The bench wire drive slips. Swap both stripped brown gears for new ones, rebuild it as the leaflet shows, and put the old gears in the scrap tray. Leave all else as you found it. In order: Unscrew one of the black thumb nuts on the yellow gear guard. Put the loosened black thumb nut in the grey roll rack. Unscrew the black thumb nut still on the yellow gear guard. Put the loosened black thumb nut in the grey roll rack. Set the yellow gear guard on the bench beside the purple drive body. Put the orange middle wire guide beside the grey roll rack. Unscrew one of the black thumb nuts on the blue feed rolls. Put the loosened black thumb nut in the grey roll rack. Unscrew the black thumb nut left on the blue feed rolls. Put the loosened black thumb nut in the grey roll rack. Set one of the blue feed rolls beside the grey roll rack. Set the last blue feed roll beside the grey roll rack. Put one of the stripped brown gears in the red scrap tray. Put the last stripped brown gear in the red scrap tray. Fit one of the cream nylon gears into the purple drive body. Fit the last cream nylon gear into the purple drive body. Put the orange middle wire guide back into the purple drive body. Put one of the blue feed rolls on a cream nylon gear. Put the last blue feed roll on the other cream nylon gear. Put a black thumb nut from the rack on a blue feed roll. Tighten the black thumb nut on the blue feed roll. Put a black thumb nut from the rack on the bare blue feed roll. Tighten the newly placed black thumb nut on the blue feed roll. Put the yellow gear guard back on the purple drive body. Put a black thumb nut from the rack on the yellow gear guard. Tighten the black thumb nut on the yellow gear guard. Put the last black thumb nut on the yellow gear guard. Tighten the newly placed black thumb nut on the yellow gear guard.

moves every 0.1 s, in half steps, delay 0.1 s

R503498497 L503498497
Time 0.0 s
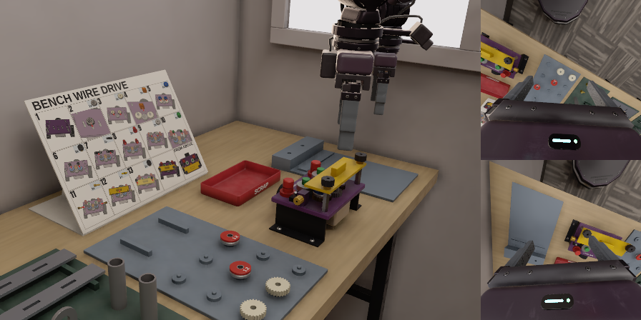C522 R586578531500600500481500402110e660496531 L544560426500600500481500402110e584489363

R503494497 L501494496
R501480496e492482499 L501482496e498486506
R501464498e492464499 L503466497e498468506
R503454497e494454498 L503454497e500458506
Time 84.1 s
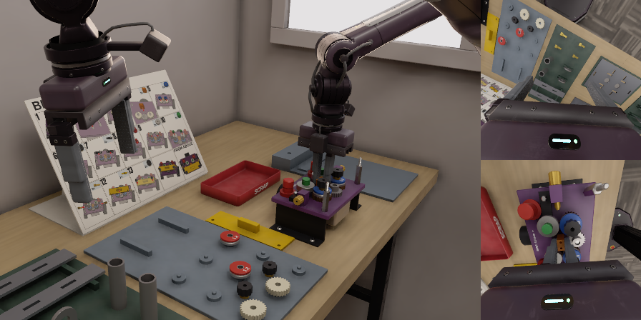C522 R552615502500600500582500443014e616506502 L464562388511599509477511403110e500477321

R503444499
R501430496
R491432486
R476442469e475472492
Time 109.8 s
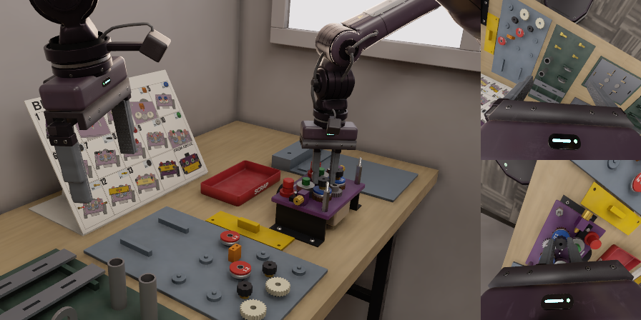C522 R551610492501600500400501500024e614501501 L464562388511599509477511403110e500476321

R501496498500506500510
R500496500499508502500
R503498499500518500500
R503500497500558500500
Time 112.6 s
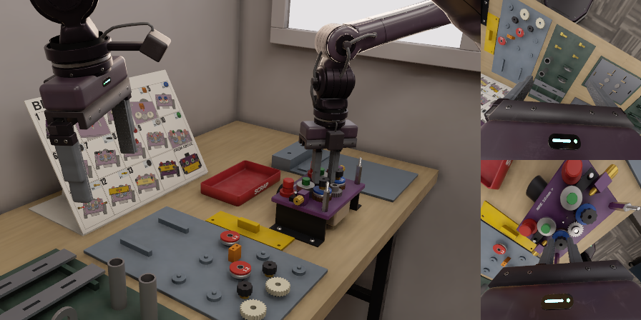C522 R551610492500600499591500541024e619514503 L464562388511599509477511403110e500477321

R501496496502386501500
R503496497500386500500
R503496497500386500500
R503496497500386500500e484482496
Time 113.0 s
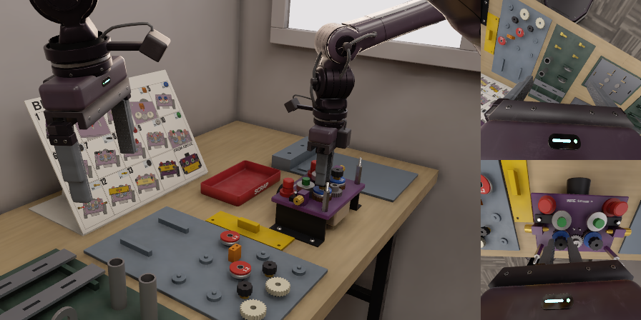C522 R551610492500600500537500593024e618511502 L464562388511599509477511403110e500477321

R503496499500386500500
R504494500500386500500
R504494500500386500500
R504494500500388500500e488478497
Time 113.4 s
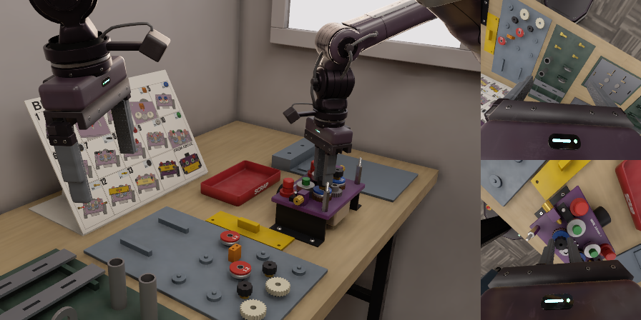C522 R551610492500600500452500588024e617508502 L464562388511599509477511403110e501478321

R504494501500388500500
R504496501500386500500
R504500501500394500500
R502498501500436500500
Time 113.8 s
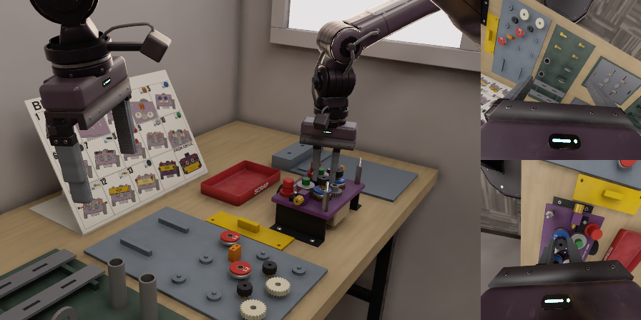C522 R551609492500600500402500520024e616503502 L464562388511599509477512403110e500477321

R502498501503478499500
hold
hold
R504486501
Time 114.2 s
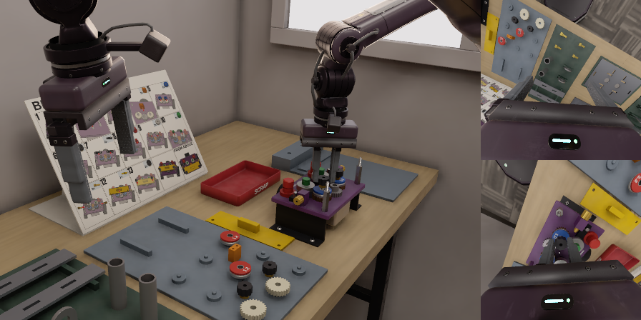C522 R551609492500600500400500501024e615502501 L464562388511599509477511403110e500477321

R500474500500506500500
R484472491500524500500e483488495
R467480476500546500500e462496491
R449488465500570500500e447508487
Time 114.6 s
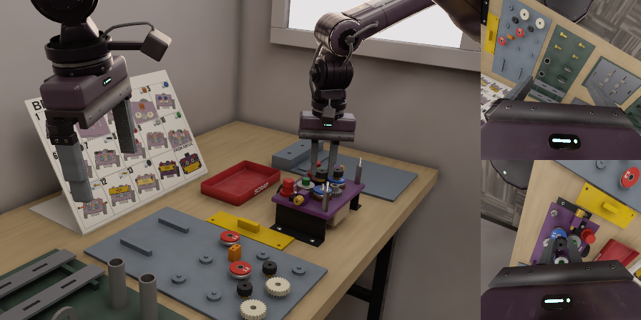C522 R547604490500600500402500520025e612500500 L464562388511599509477511403110e500477321

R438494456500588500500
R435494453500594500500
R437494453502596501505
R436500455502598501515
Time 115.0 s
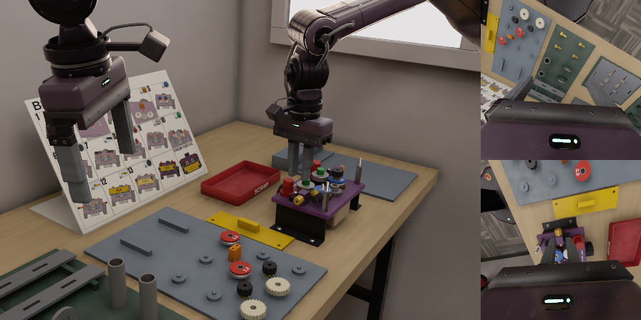C522 R534603481501600500431501572020e602503498 L463562388511599509477511403110e500477321

R437510458499598502500
R440524461499596502500
R448538464500596500500e436530460
R458552470502594501485e445530459
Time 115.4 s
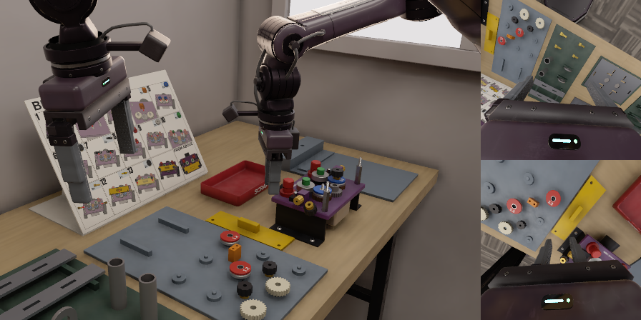C522 R520607472501600499499501600035e588511491 L464562388511599509477511403110e500477321

R470562479502588501500e460546465
R506496500500496500500e499502497
Re511474511
hold
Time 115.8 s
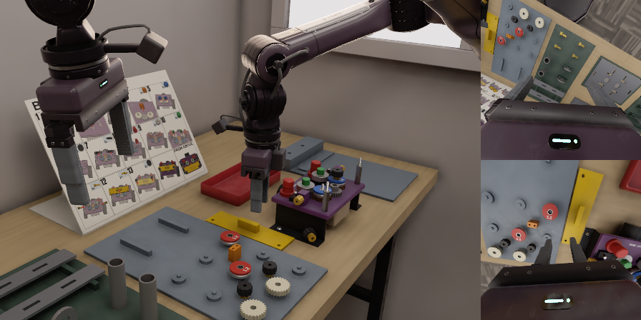C522 R516611470501600500525500597029e583513487 L463562388511599509477512403110e500477321

R506500500
hold
R500498500500500500522
R512502498503490499500
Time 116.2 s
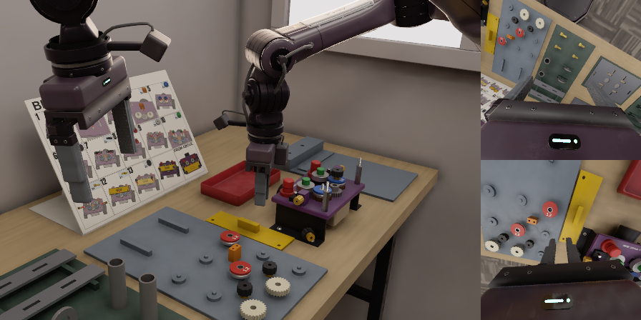C522 R516611470501600500525500597020e582513487 L464562388511599509477512403110e500477321

R525506497506478496500
R535508494509462493500
R535510493513444488500
R535510493516436483500
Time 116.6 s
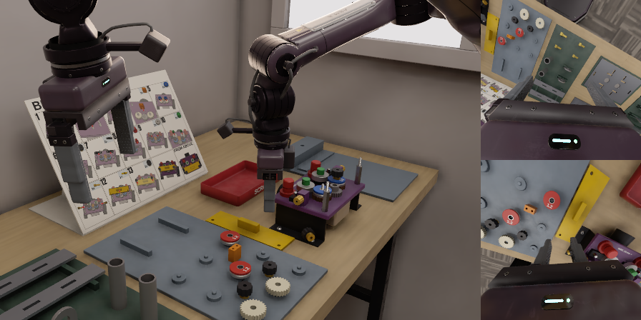C522 R522613469504600506502494600042e582512487 L464562388511599509477511403110e500477321

R537508493514436480500
R536508495513436479500
R538508496511438477500
R539512498511438472500
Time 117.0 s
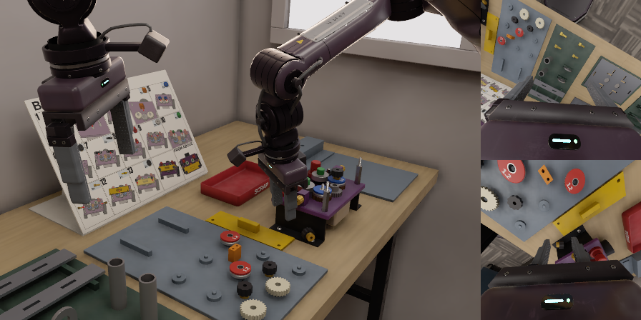C522 R529615467513597521452487587042e577509482 L463562388511599509477512403110e500477321

R537516504509440471500
R533520509507446473500
R528524511505456476500
R526530517504474484500
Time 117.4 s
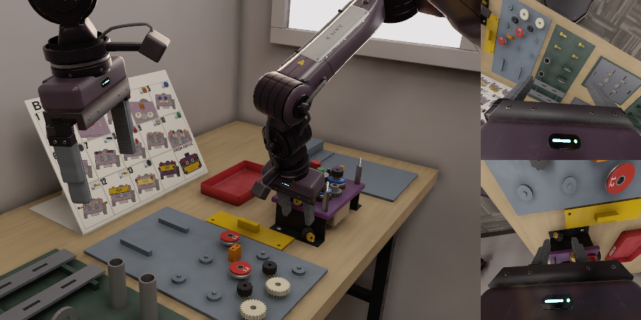C522 R537620469521591536416498554042e569510474 L464562388511599509477512403110e500477321

R526536521500490494500
R522532520
R516524515
R508514507
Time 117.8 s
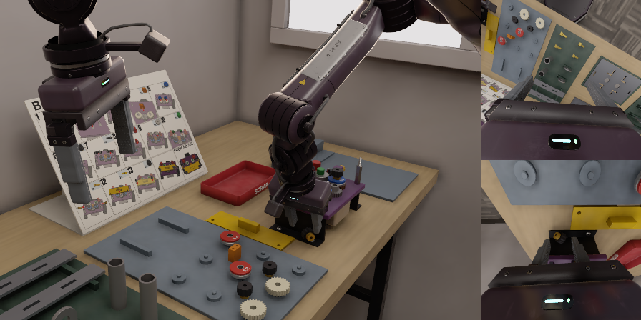C522 R541627473522590538413501550042e570513474 L464562388511599509477511403110e500477321

R504506501
R502502501
hold
hold
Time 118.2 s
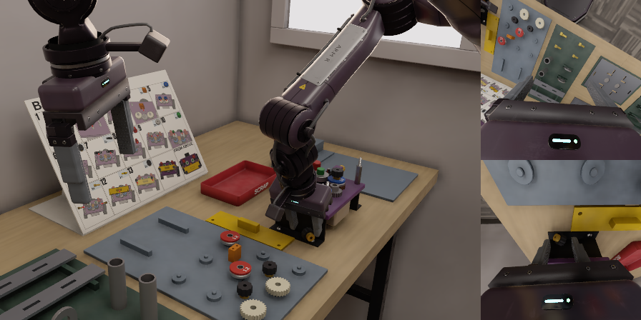C522 R541628473522590538413501550042e570514475 L464562388511599509477512403110e500477321

hold
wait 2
R504498500
hold
R504498501
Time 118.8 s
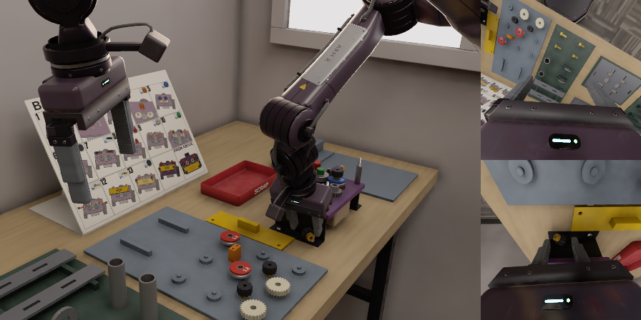C522 R541628473522590537414501550042e570514475 L464562388511599509477512403110e500477321

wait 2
R506510502
R509520506
R510524508502500501500
R507522509
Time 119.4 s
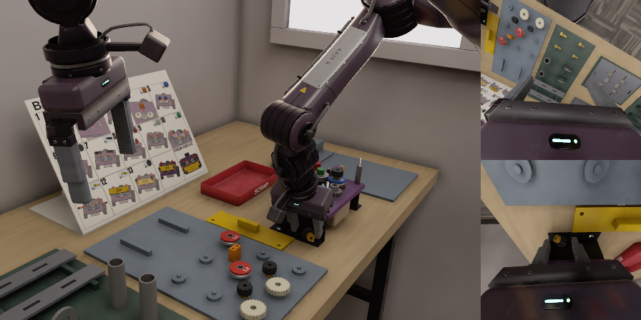C522 R542631474523590537414501550042e571516475 L464562388511599509477512403110e500477321

R506514507
hold
hold
hold
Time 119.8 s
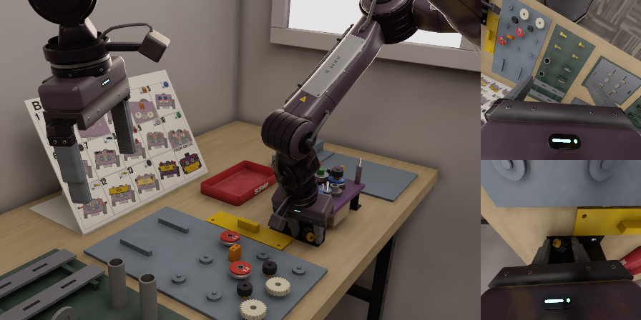C522 R542634475522590538414500550042e570518475 L464562388511599509477512403110e500477321

R502500501500500500495
hold
hold
hold
R503498499499500502495
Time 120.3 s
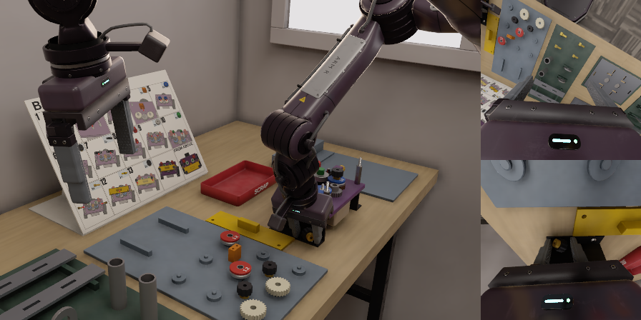C522 R542634475522590538414500550037e570518474 L464562388511599509477512403110e500477321

hold
R504498501500500500495
hold
R503498499500500500495
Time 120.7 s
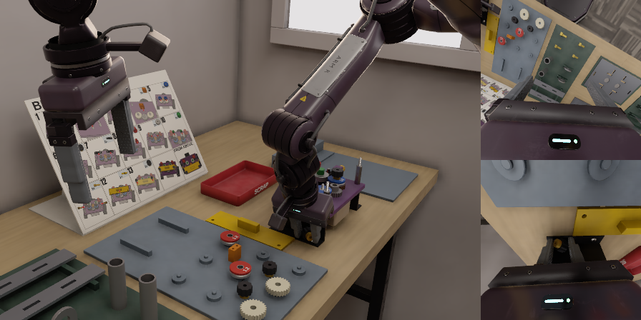C522 R542634475522590538413500550029e571518475 L464562388511599509477512403110e500477321

hold
hold
R504500501
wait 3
R498488495
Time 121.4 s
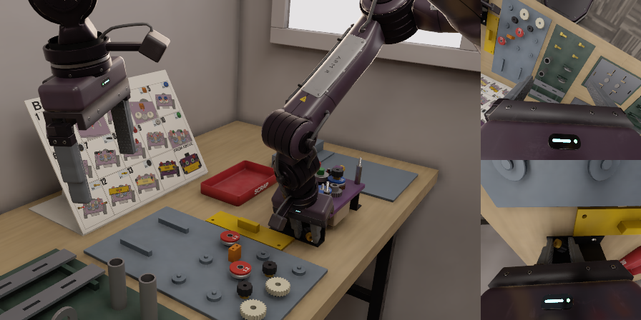C522 R542634475522590538413500550029e571518475 L464562388511599509477512403110e500477321

R494474489
R488460480
R488454476499504502500
R489462478497518507500
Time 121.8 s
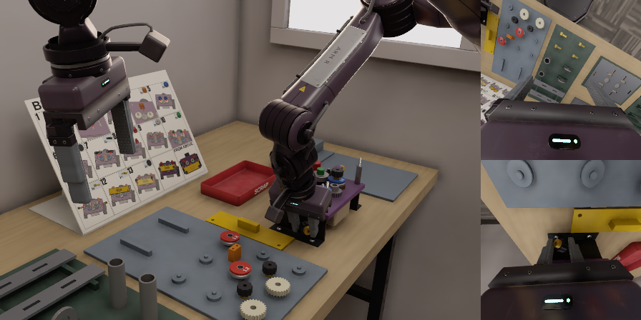C522 R540628472522590538414500550029e570515474 L464562388511599509477512403110e500477321

R493478484495534513500
R496486490493550517500
R496488488490562520500
R493488484489566517500
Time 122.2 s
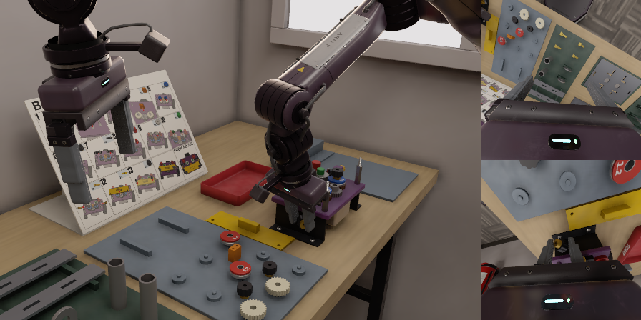C522 R538623468522594527434494575029e572513477 L464562388511599509477512403110e500477321

R490488481490568515500e520504519
R488490480491568512500e512496509
R489492478490568509500e509502510
R489496478489568506500e514514512
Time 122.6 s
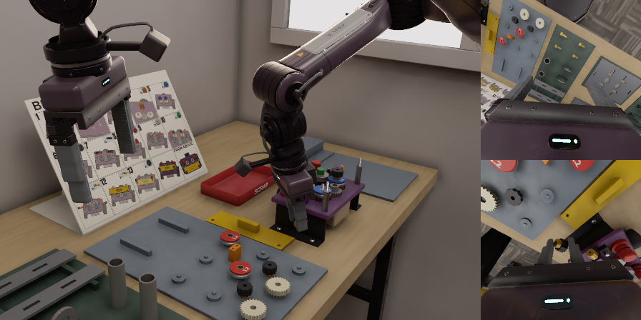C522 R535621464521597508481496598029e577513482 L464562388511599509477512403110e500477321

R490498481488570502500
R490498481488570497500
R492502482489568496500
R492506482490568492500e503514499
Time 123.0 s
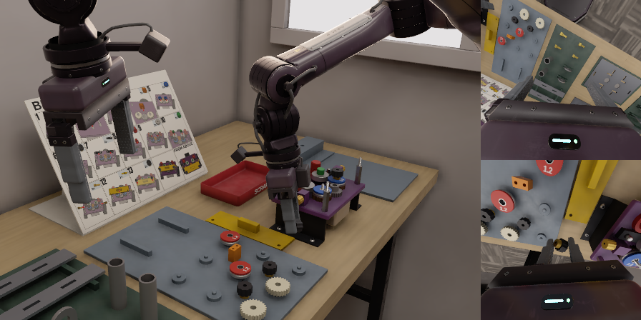C522 R532620460520597488535504594029e581517485 L464562388511599509477512403110e500477321

R492508482489568489500e499516497
R492510482488566487500e503530497
R497514486487564484500e503536497
R499516491490556483500
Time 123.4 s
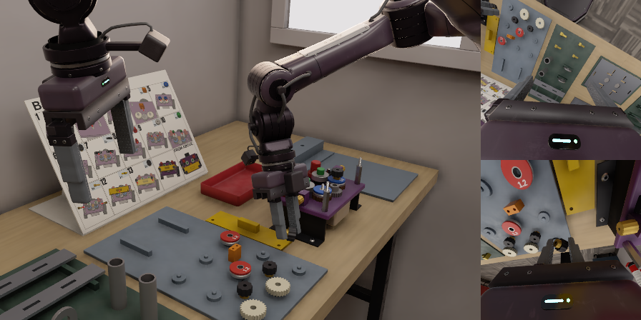C522 R530623455518593468581505558029e583524486 L464562388511599509477512403110e500477321

R500516496491546484500
R501522496495526491500
R504530495
R506530496500502500500
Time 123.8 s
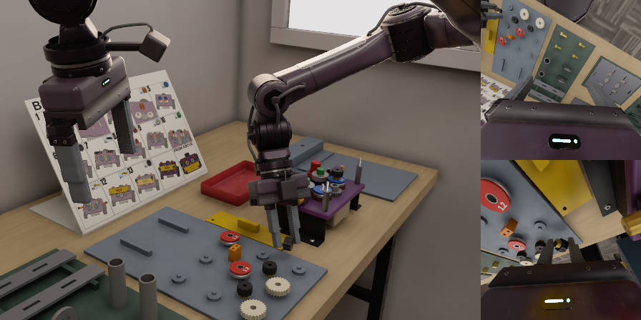C522 R529628455517590460592500539029e583529485 L464562388511599509477511403110e500477321

R505522498
R504514500
R502508501
hold
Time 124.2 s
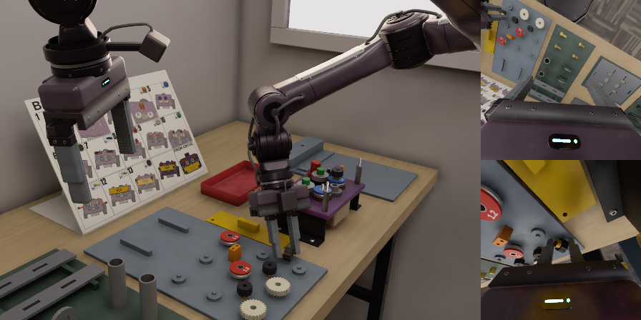C522 R529633454517590460592500538029e583532484 L464562388511599509477512403110e500477321

hold
hold
R504498500500500500514
R504498500500500500512
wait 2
